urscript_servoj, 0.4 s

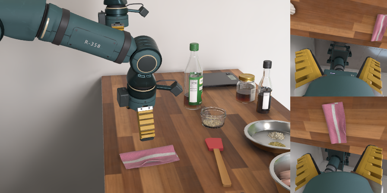R joints 9 41 10 75 -11 67 -7, 635 -200 132, -5 28 -96, 17 -94 -28, 87. L joints -18 34 -1 74 -19 79 21, 603 99 261, 0 0 -100, 0 -100 0, 87. Torso joints 105. Camera 557 -1067 529, 10 93 -35, 99 -12 -2
servoj([0.1505, 0.7226, 0.1679, 1.3057, -0.1943, 1.1754, -0.1142]) # right
rq_move(0) # right
servoj([-0.3072, 0.5997, -0.0231, 1.2829, -0.3285, 1.3735, 0.3711]) # left
rq_move(1) # left
set_torso([0.105])

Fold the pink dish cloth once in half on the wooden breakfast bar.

servoj([0.1334, 0.7164, 0.1585, 1.3031, -0.2118, 1.1872, -0.1014]) # right
